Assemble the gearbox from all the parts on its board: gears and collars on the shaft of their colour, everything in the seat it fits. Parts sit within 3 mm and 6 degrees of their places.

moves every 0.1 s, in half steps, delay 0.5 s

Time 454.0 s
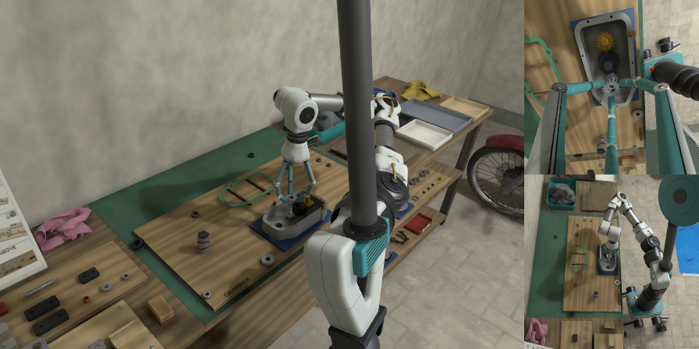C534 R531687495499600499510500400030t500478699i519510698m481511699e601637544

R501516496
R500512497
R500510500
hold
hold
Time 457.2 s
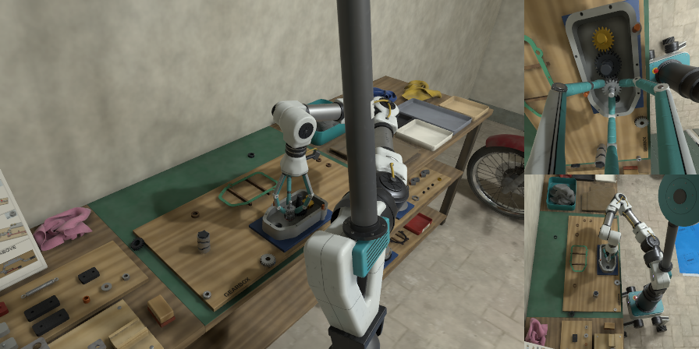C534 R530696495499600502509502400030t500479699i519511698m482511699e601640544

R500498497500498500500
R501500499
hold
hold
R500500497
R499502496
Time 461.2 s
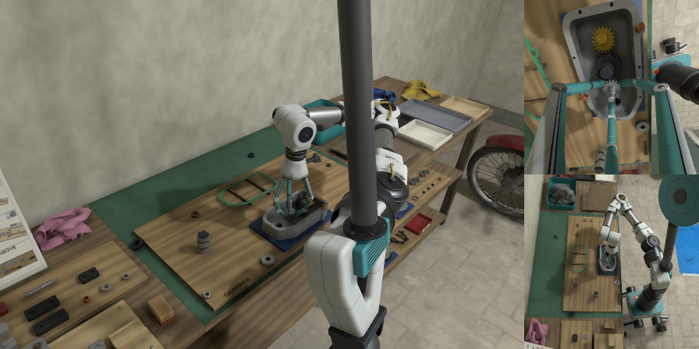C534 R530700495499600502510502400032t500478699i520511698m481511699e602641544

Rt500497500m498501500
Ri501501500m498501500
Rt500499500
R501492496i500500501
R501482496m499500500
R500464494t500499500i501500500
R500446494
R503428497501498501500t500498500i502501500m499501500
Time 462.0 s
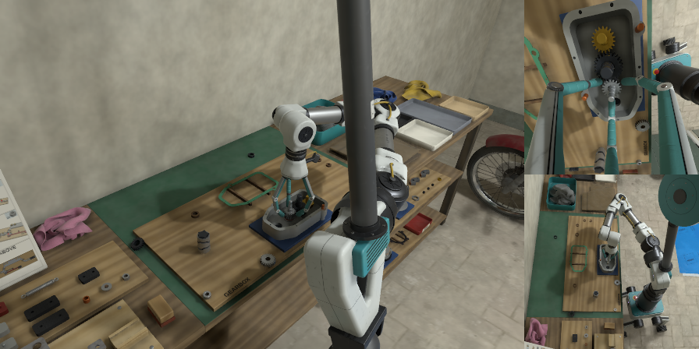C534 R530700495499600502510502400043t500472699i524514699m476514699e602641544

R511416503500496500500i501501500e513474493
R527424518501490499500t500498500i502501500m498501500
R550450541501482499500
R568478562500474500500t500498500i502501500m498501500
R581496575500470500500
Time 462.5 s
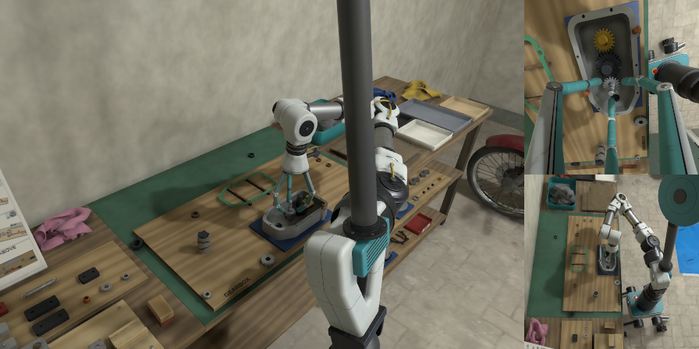C534 R531693495499600502510502400045t500471699i525514699m475514699e601640544

R586504578500470500500t500498500i502501500m498501500
R589506575501468499500i501501500
R589506575501468499500t500498500i502501500m498501500
R592504575501468499500e609550433
R591508576501470499500e599550435
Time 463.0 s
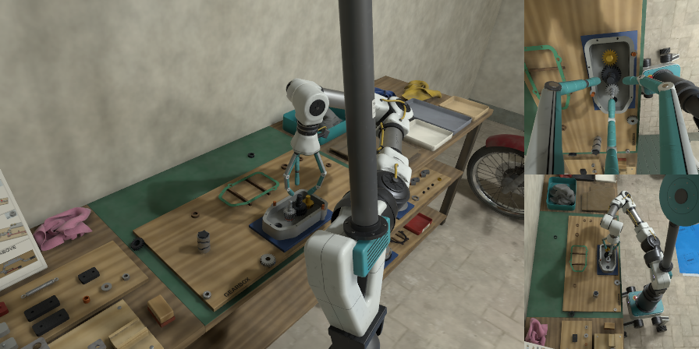C534 R539682503498600502521502402051t500468699i528516699m473516700e611639542

R585514576501472499500
R584518575501472499500
R582524573501474499500
R584528575500474497500e571506429
R584528578500476497500e565484429
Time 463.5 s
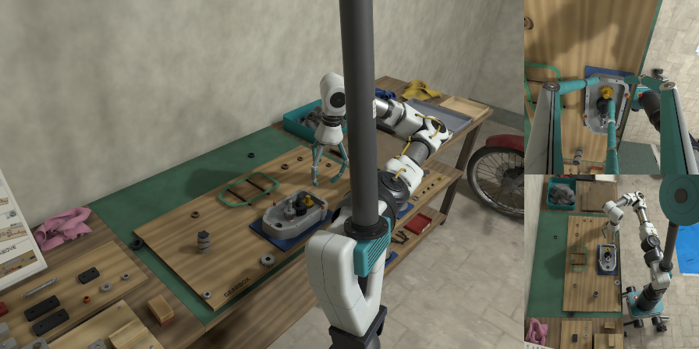C534 R558684519498600501543501410056t500466699i530517699m470517700e637649530

R582528576500478497500e561462431
R576536573501480499500e552450433
R567544564503486497500e542444441
R555552549504492499500e531446449
R542550537503496500500e521464462
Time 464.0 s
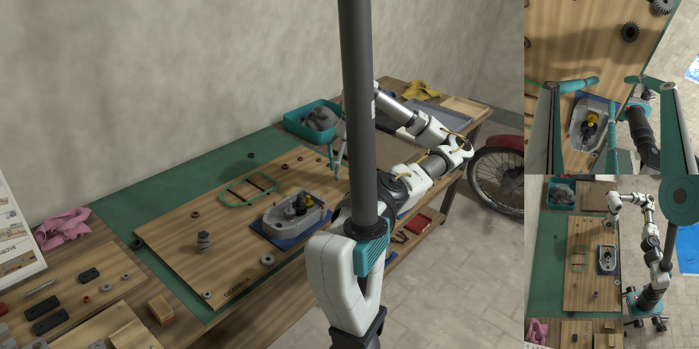C534 R576689536499600499560500420056t500465699i530517699m470517700e653656516

R533544524
R524534516
R516524510
R511514506
R508508503
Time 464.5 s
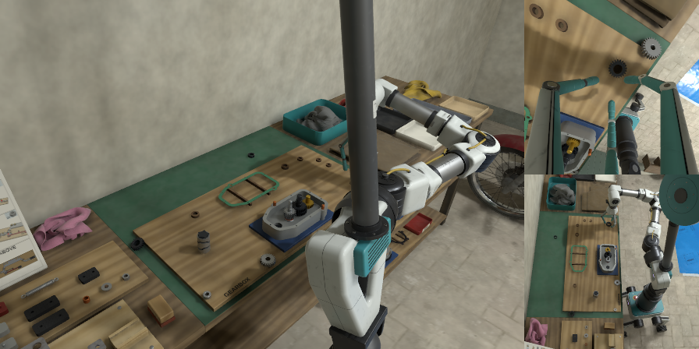C534 R590699550500600499568499427056t500465699i530517699m470517700e664646503

R504504501
hold
hold
hold
R500498497
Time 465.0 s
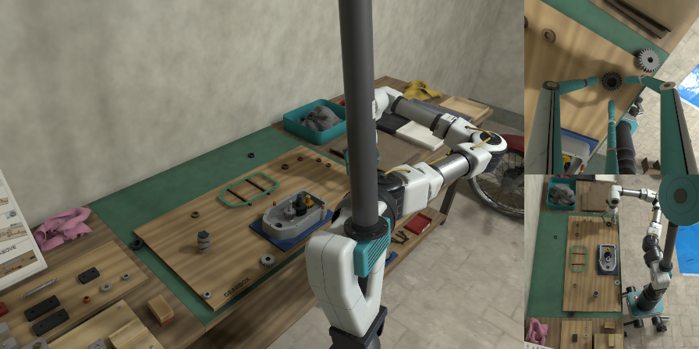C534 R595705553500600499569500427056t500465699i530517699m470517700e666644499

R500500497501500499500
R500504497
R499506499
R500510500
R500510500
R501512499
R501510499
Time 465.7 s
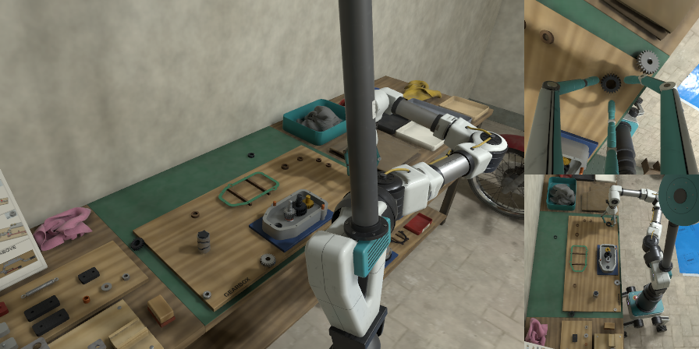C534 R595706554500600500569500427056t500465699i530517699m470517700e666644499

R501512499
R500510500
R501508499
R500504497
hold
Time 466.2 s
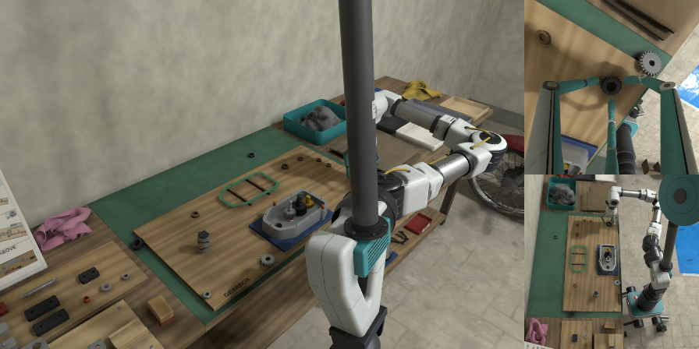C534 R595709554500600500569500427056t500465699i530517699m470517700e666644499

hold
hold
hold
R499498496
hold
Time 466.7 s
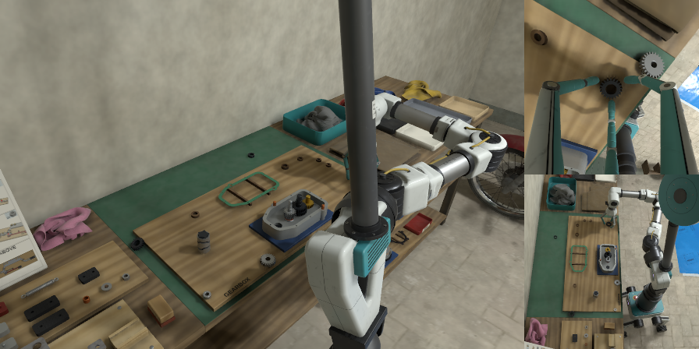C534 R596711554500600500569500427056t500465699i530517699m470517700e666644499

Rt500502500i498499500m502499500
Rt500504500i496498500m504498500
Rt500504500i496498500
Rt500504500i496498500m504497500
Rt500504500i496498500m504497500
Rt500504500i496498500m504497500
Rt500499500i496498500m504498500
Ri501500500m505498500
Rt500504500i496497499m505498499
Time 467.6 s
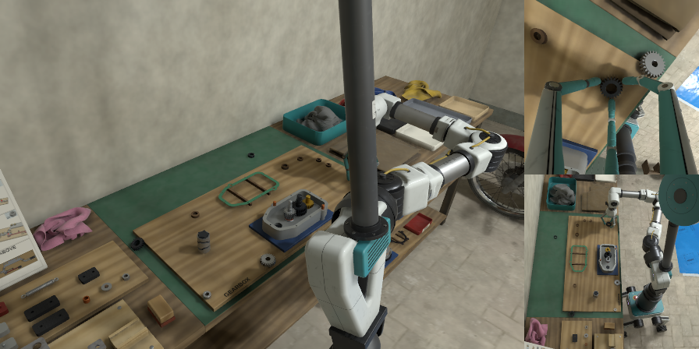C534 R595711554500600500569500427048t500470699i526515699m473516699e666644499

Rt500513497i485492495m515492495
Rt500520494i475486491m524487491
Rt500520494i473485490m526485490
R500496497
hold
hold
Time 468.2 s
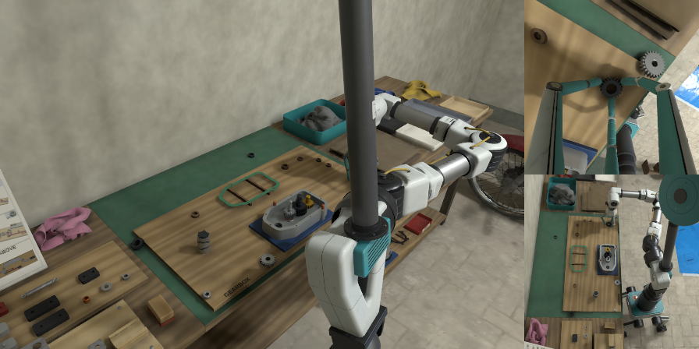C534 R595711554500600500569500427042t500472699i524513700m477513700e666644499

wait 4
R500494497
R499492499
R499490499
R500488497
R499488496
hold
R500494497
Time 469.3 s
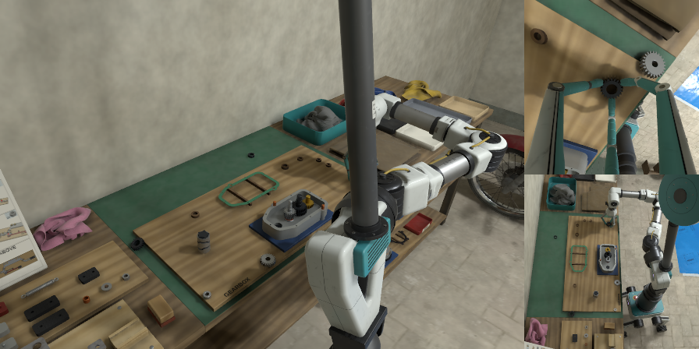C534 R595711554500600500569500427037t500475698i522513699m478513699e666644499

hold
hold
hold
R499490496
R497482494i474486491m525486491
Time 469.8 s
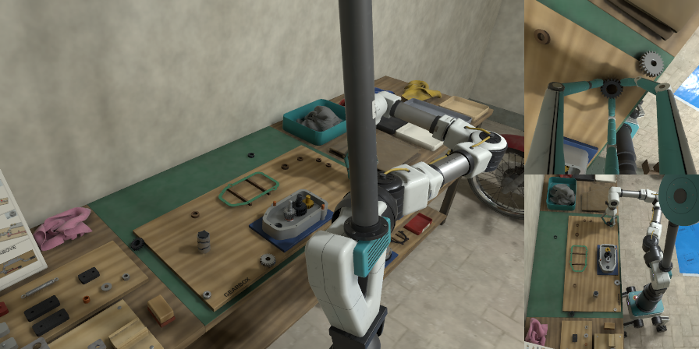C534 R595710554500600500569500427037t500475698i522513699m478513699e666644499

R493470490e497506506
R490458487e497506508
R484444482e493504513
R479434479
R472436472e487488518
R463444466500498500500e486474517
R456454459e484462516
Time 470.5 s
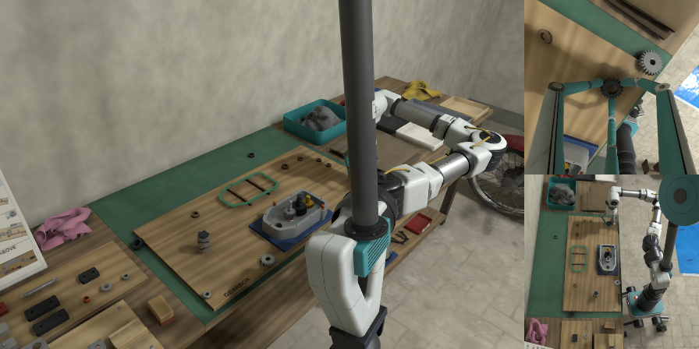C534 R595707554500600500569500427037t500475698i522513699m478513699e666644499

R450462453499496499500e482466518
R449466452e482472521
R450468448e480474520
R450468448499498501500e480480523
R449470443i474486491m526487491e479480524
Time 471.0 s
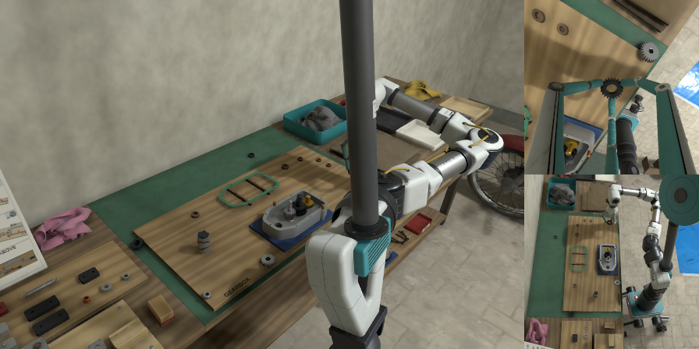C534 R590696549500600500569500428037t500475698i522513699m478513699e664642502

R448472445499496501500e475482528
R448474445e472478528
R446476446e468480533
R443478446499498499500e465482535
R442482445e459480535
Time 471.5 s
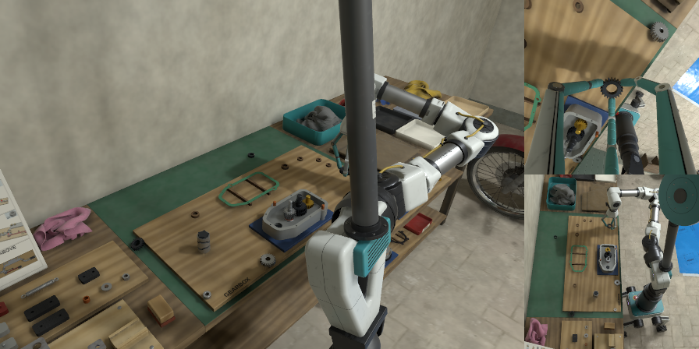C534 R580689541501600500570499429037t500475698i522513699m478513699e660636507

R442486445e458476534
R441488444499500501500e459470530
R441490444e459456524
R441490444e455448520
R441490446e452436514
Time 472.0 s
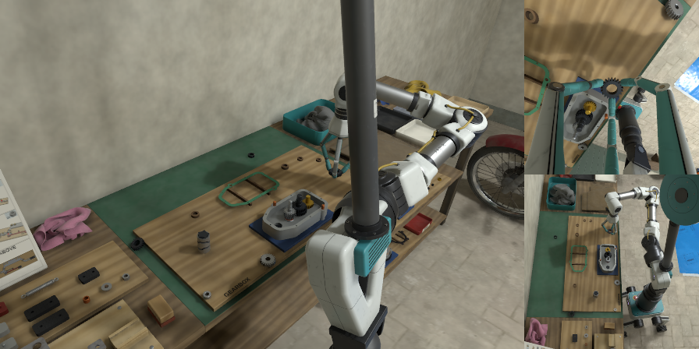C534 R568684529501600500572499430037t500476698i522513699m478513699e653632514

R441490446i473487490
R443490446
R443494446
R445498448
R453504456
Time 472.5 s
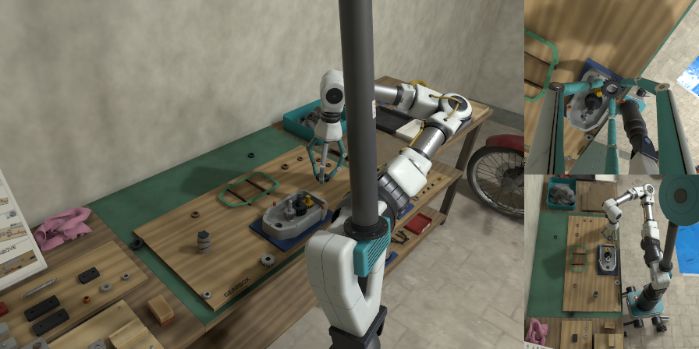C534 R556682518501600499572499430037t500476698i522513699m478513699e643624521

R463510466
R476516479
R484518487
R493516493
R497512494
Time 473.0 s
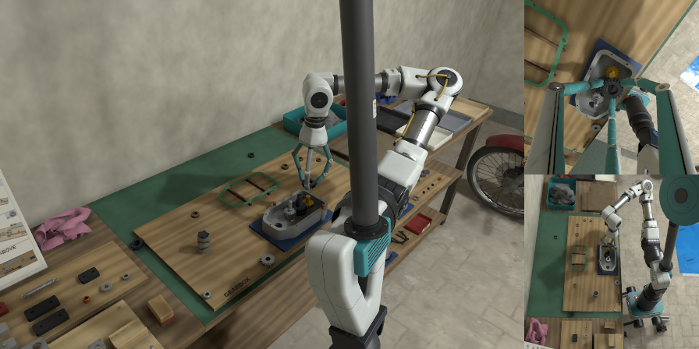C534 R545681508502600499572498430037t500476698i521514699m478513699e631605520

hold
Rt500517495m527488490
R500500497
hold
hold
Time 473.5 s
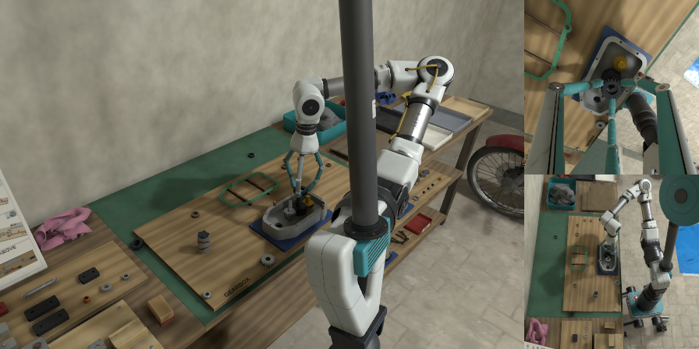C534 R538685503501600499572499430037t500476698i521514699m478513699e624599520

hold
hold
hold
R501498496
hold
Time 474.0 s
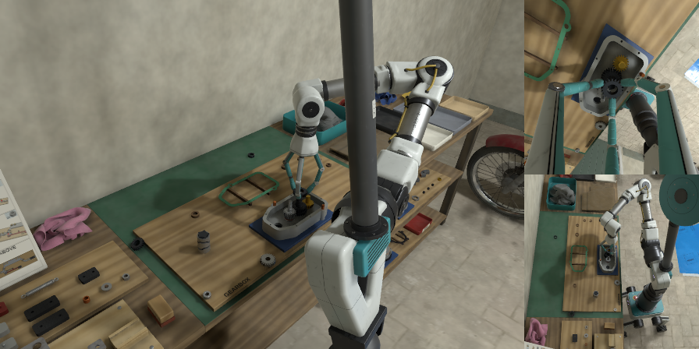C534 R538686503501600499572499430037t500476698i521514699m479514699e624599520

R500500494
R499500496
R500502497
hold
R500500497
R499502496
R499504496
R500508497
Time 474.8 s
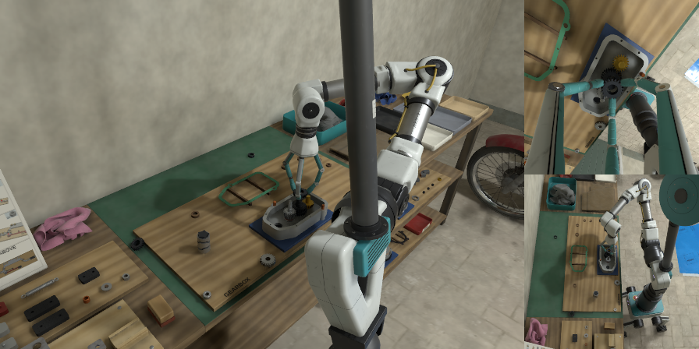C534 R538686502501600499572499430037t500476698i521514699m479514699e624599520

R501512499
R501514496
R501516496
R500516494
R499516496
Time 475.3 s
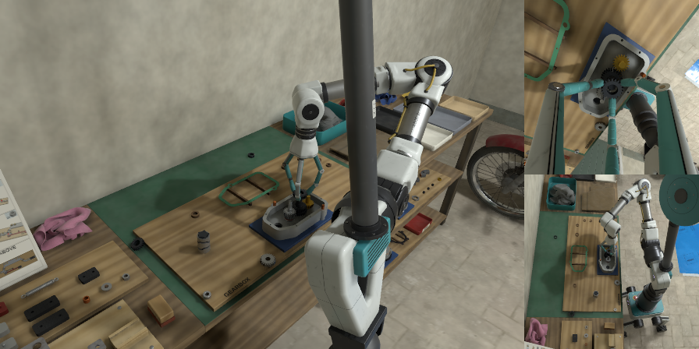C534 R538688502501600499572499430037t500476698i521514699m479514699e623599521

R499512496t499516496i473487490
R500510497
hold
R500500497
hold
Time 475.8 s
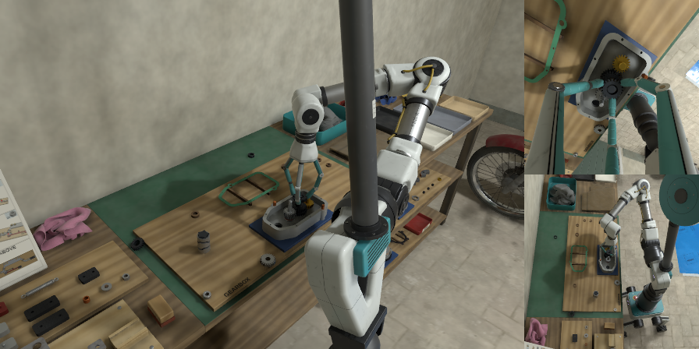C534 R538691502501600499572499430037t500476698i521514699m479514699e623600522

hold
hold
R499500499
hold
R499502499
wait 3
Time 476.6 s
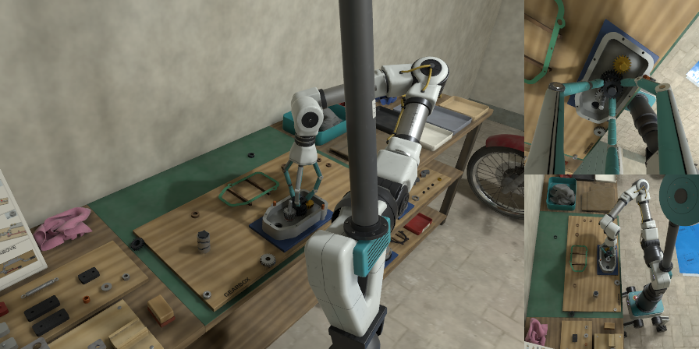C534 R538693502501600499572499430037t500476698i522514699m479514699e622600522

R501498499
Rt499515496i472488490
hold
R501498499
R500500497
R500502497
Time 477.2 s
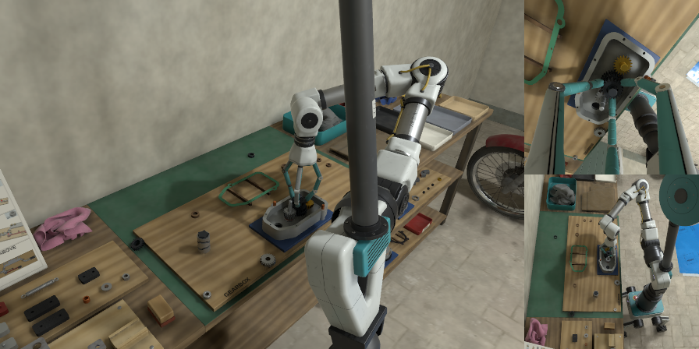C534 R537694502501600499572499430037t500476698i521514699m479514699e621600522

R500504497
R500504497
hold
R500502497
hold
hold
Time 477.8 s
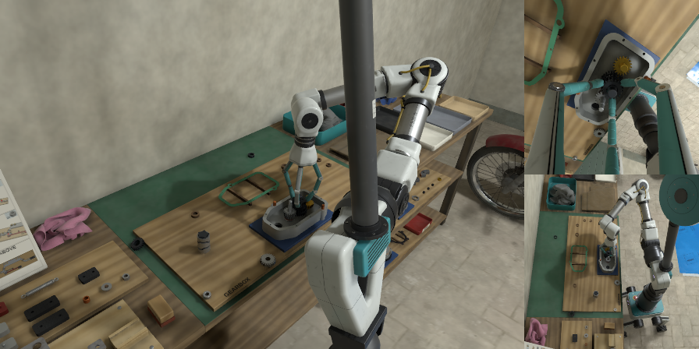C534 R538694503501600499572499430037t500476698i521514699m478514699e622601523

hold
hold
hold
hold
R501498499
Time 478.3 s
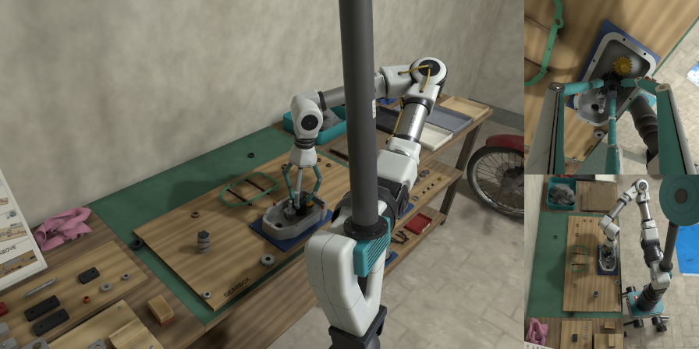C534 R538695502501600499572499430037t500476698i521514699m478514699e621601523

R501500499
R501502499
R500504500
Rt499515496i473486490m528489490
R499502499
R500502497
hold
R500500497
hold
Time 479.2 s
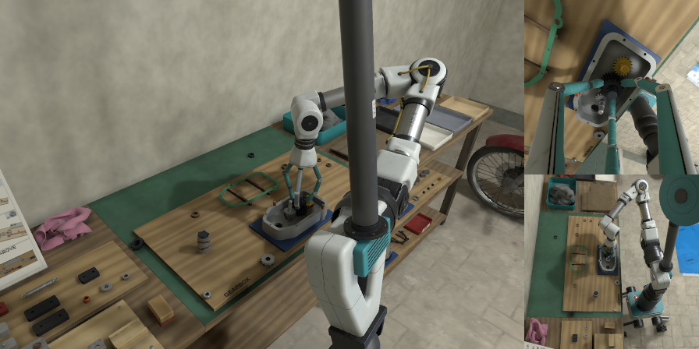C534 R538696503501600499572499430037t500476698i521514699m478514699e621601523

hold
R499498499
R499500499
hold
hold
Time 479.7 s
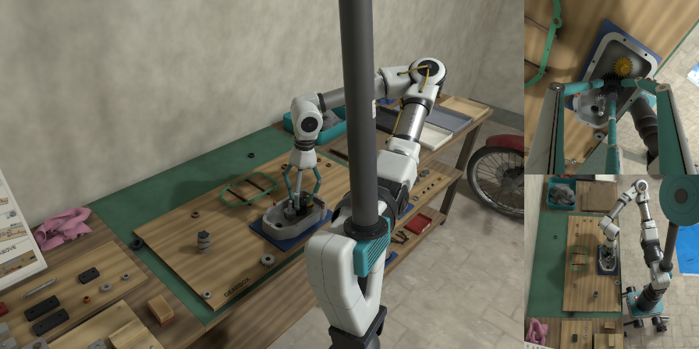C534 R538697503501600499572499430037t500477698i521514699m479514699e621601523

hold
R500496500t499507498i486493496m514494496
Rt500499500i500500501m500500501
Ri501500500m499500500
Rt500498500i501500500m500500499
Rt500498500i501500499m500500499
Rt500497500i502500500m499500500
Rt500495501i505501500m496501500
Rt500495501m496501500
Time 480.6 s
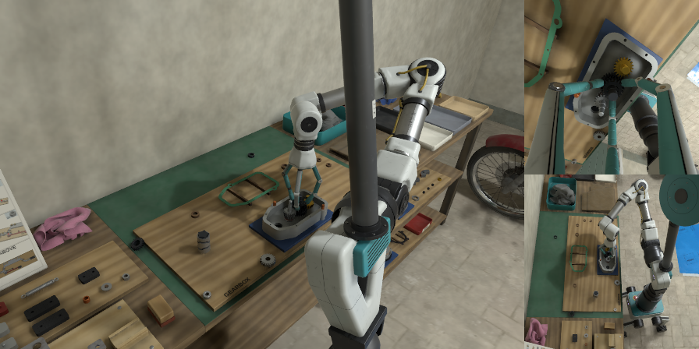C534 R538697503501600499572498430039t500476698i522516700m477515700e621601523

Rt500496501m497500500
Ri501500500
R501492496
R500486494t500499500
R500472494
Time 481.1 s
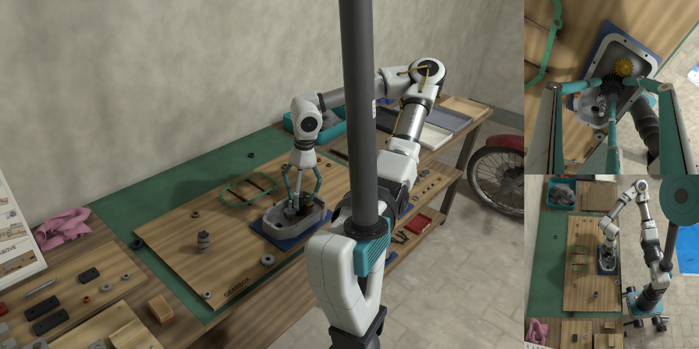C534 R538697503501600499572499430049t500470699i527517699m473517699e621601523

R500458494
R500444494t500499500i501500500
R499434490500502500500
R490436479500506500500
R480450460500512500500
R472468441501518499500
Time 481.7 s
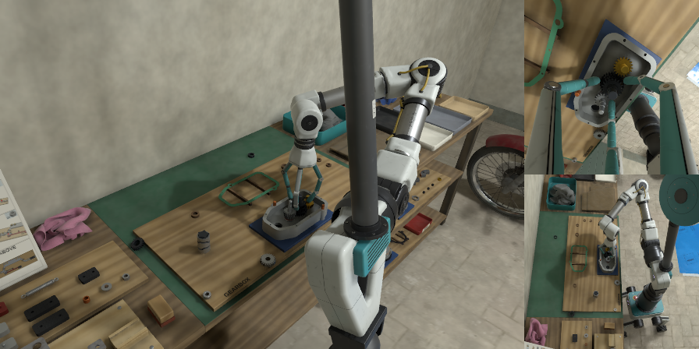C534 R538696503501600499572499430053t500467700i528517699m471517699e621601523

R466482427501522499500
R462492419500526500500e441440469
R457496418499526501500e436458485
R459500417499528501500e432476500
R462504417499526501500e428486510
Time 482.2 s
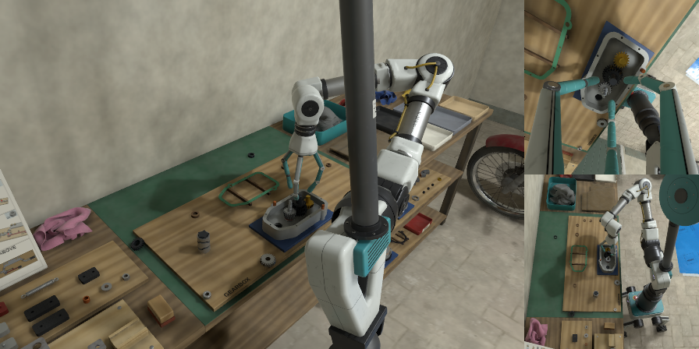C534 R536683500500600499570499428055t500466699i529517699m471517699e622595519

R463506415500526503500i501500500e424490514
R462504414500526503500e418492511
R460502412499528501500e412492506
R460500412499528501500e409494503
R463504418499524501500e411494499
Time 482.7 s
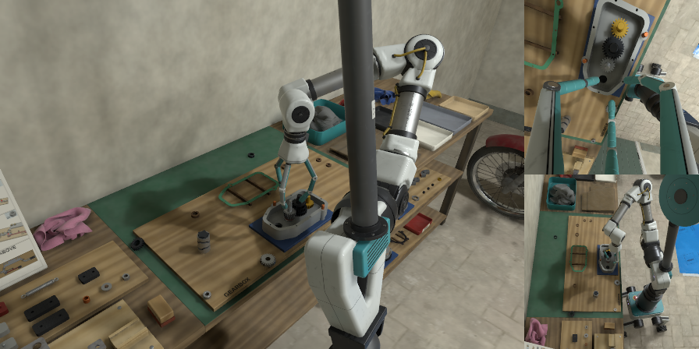C534 R528681484501600500556499417055t500466699i529517699m471517699e608582512

R467516425499520501500e407512514
R474536441499516501500e400544541
R483558458e394578567
R491570472e398600577
R497568480e408610572
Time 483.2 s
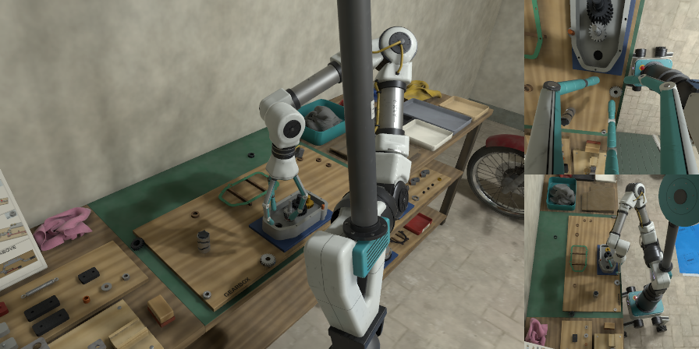C534 R521683469500600500540500408055t500466699i530517699m471517699e589578512

R497558486e427602559
R496544490e446584545
R497532492e465564533
R499520493e477548523
R500512494e486536517
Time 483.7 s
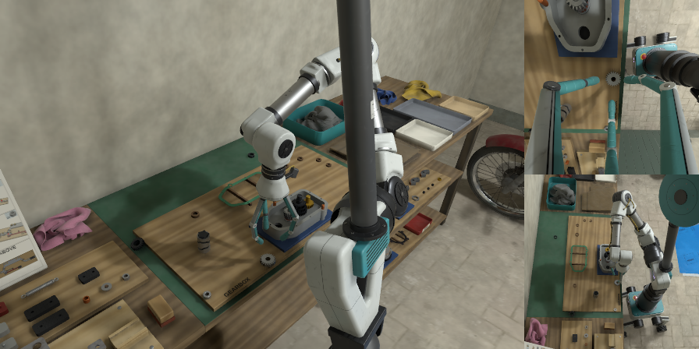C534 R514691455500600500528500404055t500466699i530517699m471517699e566586519

R500508497e493528513
R501504496e497520511
hold
hold
hold
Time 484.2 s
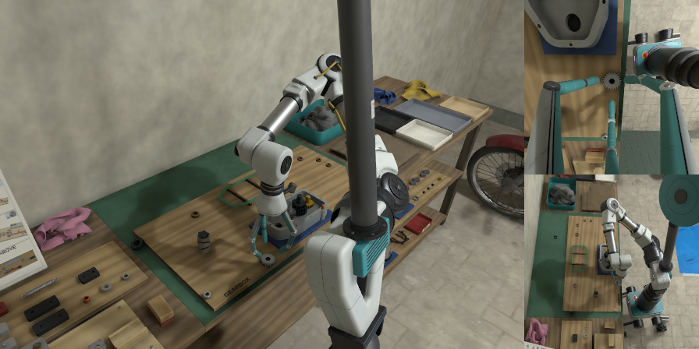C534 R514700454500600500528500404055t500466699i530517699m471517699e554603528

R500500497
R500504497e500518508
R501510496e493530513
R503514497501500499500e489538517
R501514499e489540517
